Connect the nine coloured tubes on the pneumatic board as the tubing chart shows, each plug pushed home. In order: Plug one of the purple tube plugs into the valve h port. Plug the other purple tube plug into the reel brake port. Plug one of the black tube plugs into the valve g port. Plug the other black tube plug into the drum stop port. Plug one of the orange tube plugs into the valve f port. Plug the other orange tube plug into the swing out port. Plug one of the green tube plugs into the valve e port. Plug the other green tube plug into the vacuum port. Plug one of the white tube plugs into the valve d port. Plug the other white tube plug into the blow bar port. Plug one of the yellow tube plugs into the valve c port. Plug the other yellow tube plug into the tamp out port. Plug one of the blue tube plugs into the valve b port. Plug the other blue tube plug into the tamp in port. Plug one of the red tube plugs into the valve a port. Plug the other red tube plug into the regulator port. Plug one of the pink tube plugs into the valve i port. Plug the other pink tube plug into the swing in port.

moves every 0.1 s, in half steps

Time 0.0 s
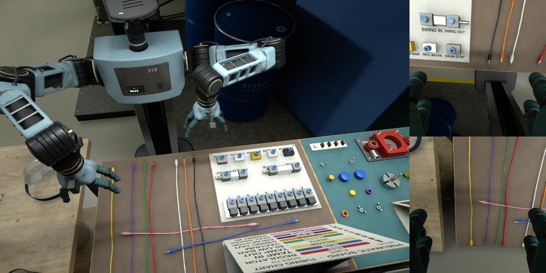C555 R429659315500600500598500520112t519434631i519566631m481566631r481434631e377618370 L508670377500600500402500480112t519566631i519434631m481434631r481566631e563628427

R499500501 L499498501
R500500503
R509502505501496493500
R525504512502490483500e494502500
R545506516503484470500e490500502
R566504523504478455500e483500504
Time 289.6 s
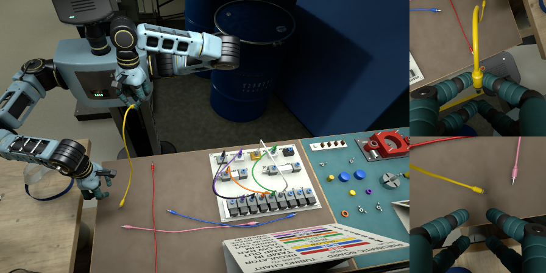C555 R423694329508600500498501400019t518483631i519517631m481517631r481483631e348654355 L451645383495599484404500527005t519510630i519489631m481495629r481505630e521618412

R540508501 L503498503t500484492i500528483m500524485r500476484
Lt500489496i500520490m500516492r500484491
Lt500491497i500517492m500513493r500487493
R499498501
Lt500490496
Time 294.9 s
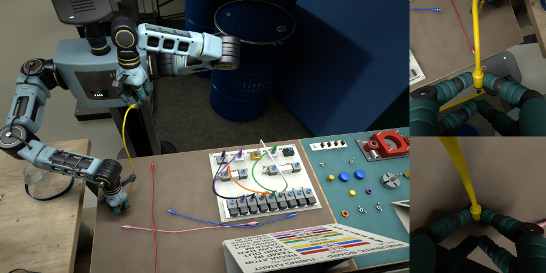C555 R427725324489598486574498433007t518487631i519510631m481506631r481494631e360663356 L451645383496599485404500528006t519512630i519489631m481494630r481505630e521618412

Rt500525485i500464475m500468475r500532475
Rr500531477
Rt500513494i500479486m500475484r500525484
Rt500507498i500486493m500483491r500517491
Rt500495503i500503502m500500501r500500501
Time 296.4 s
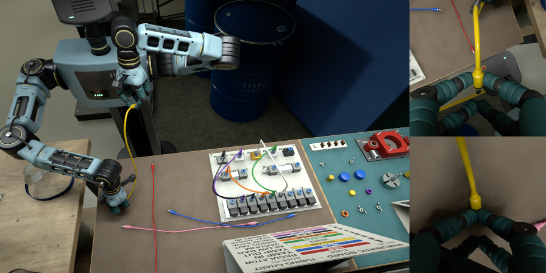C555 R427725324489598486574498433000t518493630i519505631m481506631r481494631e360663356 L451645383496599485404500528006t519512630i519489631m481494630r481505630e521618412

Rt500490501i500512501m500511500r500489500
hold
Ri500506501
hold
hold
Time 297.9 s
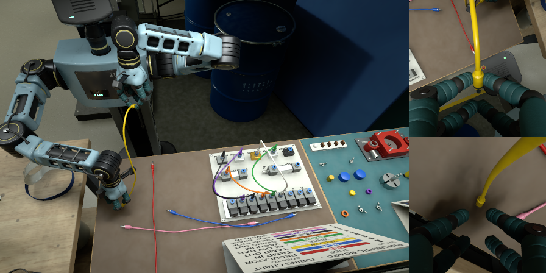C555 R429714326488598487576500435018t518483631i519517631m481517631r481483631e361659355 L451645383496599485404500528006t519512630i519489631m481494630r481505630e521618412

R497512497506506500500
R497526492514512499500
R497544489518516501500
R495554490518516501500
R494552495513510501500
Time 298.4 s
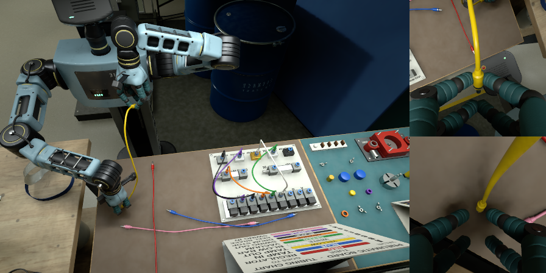C555 R428720325487599496571506430018t518483631i519517631m481517631r481483631e364662356 L451645383496599485404500528006t519512630i519489631m481494630r481505630e521618412

R494542497
hold
hold
hold
Rt500505500i500494500m500495500r500505500
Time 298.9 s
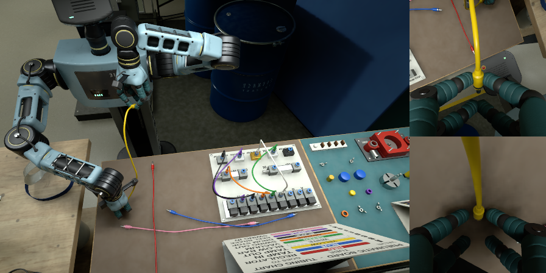C555 R428725324487599499569509428018t518483631i519517631m481517631r481483631e365665356 L451645383496599485404500528006t519512630i519489631m481494630r481505630e521618412

hold
Rt500505500i500494500m500495500r500505500
Rt500505500i500494500m500495500r500505500 Lt500489495i500516493
Rt501500500i500499500m500495500r500505500
Rt500500499m500495500r500505500
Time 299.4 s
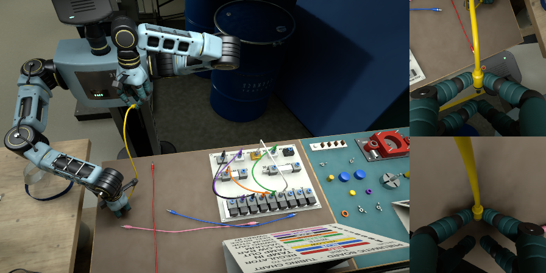C555 R428725324487599499569509428009t519488632i519512632m481509631r481490631e365665356 L451645383496599485404500528006t519511630i519489631m481494630r481505630e521618412

Rm500495500r500505500
Rt500507498i500489496m500493497r500507497
Rt500514494i500478489m500483490r500517490
Rt500516493i500476487m500481488r500519488
Ri500476488m500481489r500519489
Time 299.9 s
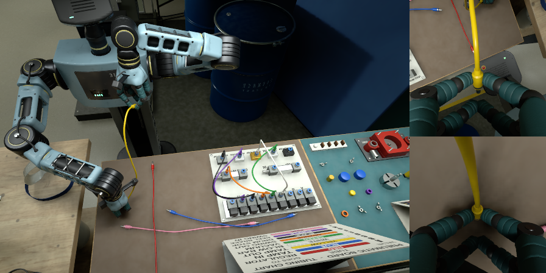C555 R428725324487599499569509428005t519489630i519510631m481505630r481495630e365665356 L451645383496599485404500528006t519511630i519489631m481494630r481505630e521618412

hold
hold
hold
R497500503t500507497i500488494m500490495r500510495
Rt501500500i500500499m500500499r500499500
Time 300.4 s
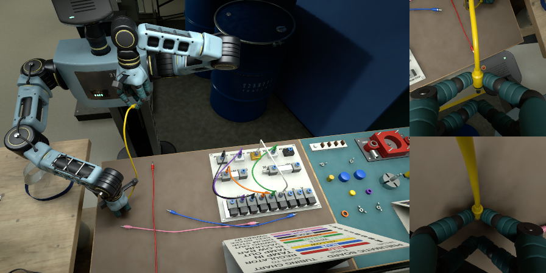C555 R428725324487599499569509428005t518489630i519510632m481505630r481494630e365665356 L451645383496599485404500528006t519511630i519489631m481494630r481505630e521618412

Rt500498500i500502500m500502500r500498500
Rt500496500i500503500m500504500r500496500
Ri500503500
hold
Rt499500500m500505500r500496500
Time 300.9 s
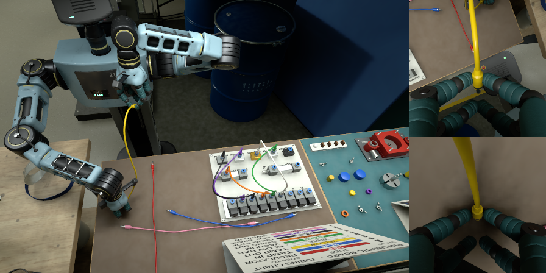C555 R428725324487599499569509428014t519485631i519515632m481509630r481490630e365665356 L451645383496599485404500528006t519511630i519489631m481494630r481505630e521618412

Rt500500501m500505501r500496501
R500500503r500496501
R502500504
hold
R502500504m500501500r500499500
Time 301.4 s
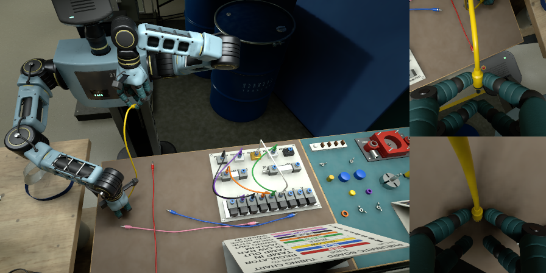C555 R428725324487599499569509428014t519485632i519515632m481514631r481486631e365665356 L451645383496599485404500528006t519511630i519489631m481494630r481505630e521618412

Lt500490496i499517492
Rt500506499i500494499m500495500r500505500
Rm500495500
Rt500506500i500494500m500495500r500505500
Rt500499500i500499500m500495500r500505500
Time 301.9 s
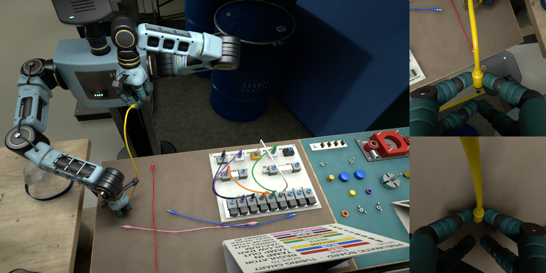C555 R428725325487599499569509428009t519489632i519513632m481510631r481490631e366665356 L451645383496599485404500528006t519511630i519489631m481494630r481505630e521618412

Rt500499499m500495500r500505500
Rt500502499i500496499m500497500r500503500
Rt500513495i500483492m500488493r500513493
Rt500521490i500470484m500475484r500525484
Rt500526485i500462474m500468475r500532475
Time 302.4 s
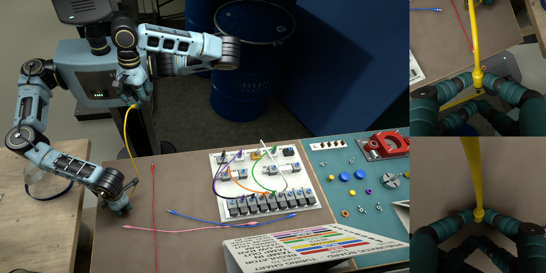C555 R428725325487599499569509428007t519490631i519512632m481506630r481494630e366665356 L451645383496599485404500528006t519511630i519489631m481494630r481505630e521618412

Rm500469477r500531477
Rt500524486
hold
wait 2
R497484503
R496466502501502499500 L497500500
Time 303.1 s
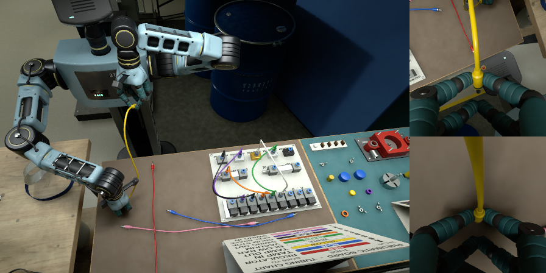C555 R428724325487599499569509428005t519491630i519512632m481505630r481495630e366665356 L451645383496599485404500528006t519511630i519489631m481494630r481505630e521618412

R494438500e493470496 L498502487497498500500
R490416499501506496500e487458493 L497504468492498500500
R478402491502512489500 L499510436485494502500
R465398485505518480500 L499514407478492504500
R450404478507526471500 L498518384471490506500t500488494i499521489m500517490r500483490
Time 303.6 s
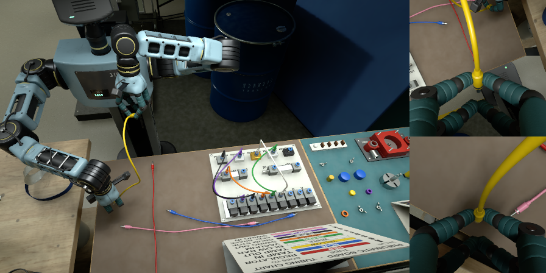C555 R425707323494600502565505424005t519491630i519512632m481505630r481495630e360658355 L452647372495597477403501525006t519511630i519489631m481494630r481505630e521619410

R439410474508532467500 L499520368468488506500t500485493i499525487m500521488r500479488
R432416473510536463500 L498520363465488506500t500483492i499528484m500524485r500476485e490516475
R431418472510538463500 L500520361465488506500t500481490i499531481m500527482r500473482e489514474
R431418472510538460500 L500520361465488506500t500479489i499533478m500529479r500471479e487514472
R432418473511538461500 L500522361465488506500t500478488i499535477m500530478r500469478
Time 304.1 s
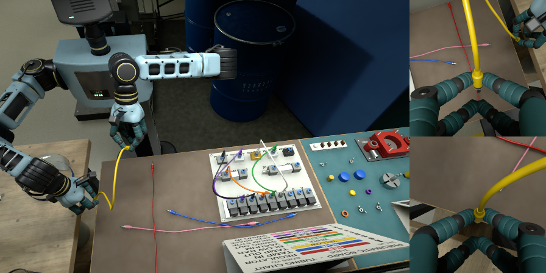C555 R413690317521598506543496410005t519491630i519512632m481505630r481495630e342656356 L452651344494590457401501516005t519511630i519489631m481495629r481505630e519623404

R435420473511538461500 L501522360465488506500
R435420473510538463500 L501522360463488504500
R437420474508536461500 L500522364465488506500
R437418474508536461500e439494525 L500520373466490504500
R439418474510538460500e442494528 L500514397472492504500
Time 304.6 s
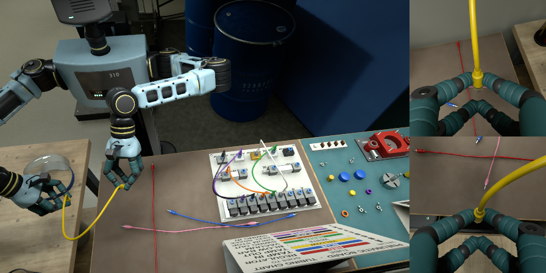C555 R401674311548588503517494402005t519491630i519512632m481505630r481495630e327656361 L452656316496578438400501508005t519511630i519489631m481495629r481505630e515627397

R439420474510538460500 L501510425478494504500
R442422477508536461500 L501504457
R447426478508534464500t500523487i500462473 L502500480490498502500
R458440483507528471500 Lt500480490i499532480m500528481r500472481
R470454489506520479500 Lt500486494i499524487m500520488r500480488
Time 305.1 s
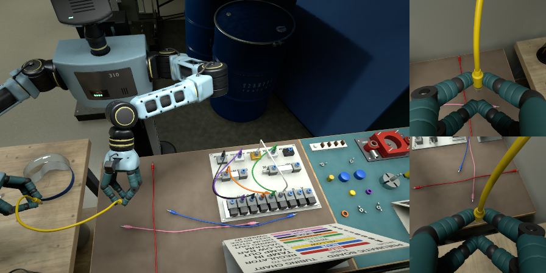C555 R390659306568573494493499400005t519491630i519512632m481505630r481495630e317655366 L452657308496573432400500505005t519511630i519489631m481495629r481505630e513629394

R483474495502512489500 Lt500491497i499517492m500513493r500487493
L500500503t500491496i499517492
R499494501500502497500 L500500503t500490496i499517492
Li499517492
hold
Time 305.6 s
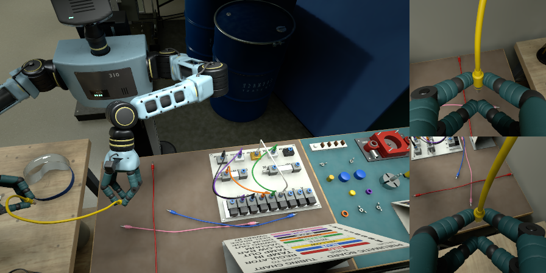C555 R389657305570571492489500401005t519491630i519512632m481505630r481495630e316655367 L452657308496573432400500505006t519511630i519489631m481495630r481505630e513629394

hold
hold
hold
R504500504 L503498503
hold
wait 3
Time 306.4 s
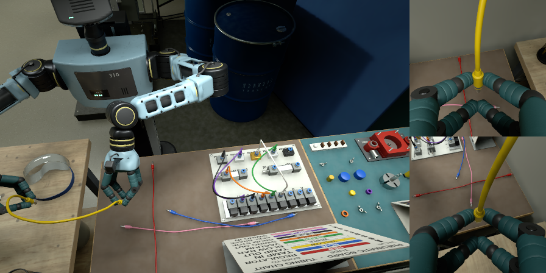C555 R389657305570571493489500401005t519491630i519512632m481505630r481495630e316655367 L452657308496573432400500505006t519511630i519489631m481495630r481505630e513629394

hold
hold
B499504500
B499510500
R504498504 B498518500
B497525500
